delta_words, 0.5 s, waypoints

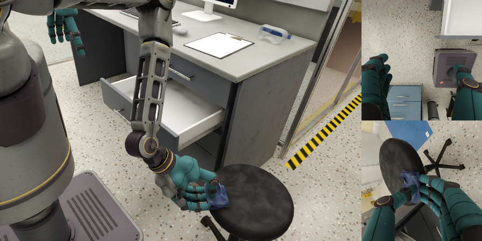R 129 760 558, 61 78 9, -78 62 -10, 4, tips 0 -28 230, 37 4 233, 0 4 233, -37 5 233. L -507 444 1163, 0 100 0, 67 0 -74, 202, tips 0 120 232, 37 -117 234, 0 -117 234, -37 -117 234. Camera 1324, 3 60 80, 100 -6 0

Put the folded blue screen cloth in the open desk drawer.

R right 2 up 4 tipaway 0 close 4t500506499i500497500m500497500r500497500 L right 0 tipaway 0t500500500
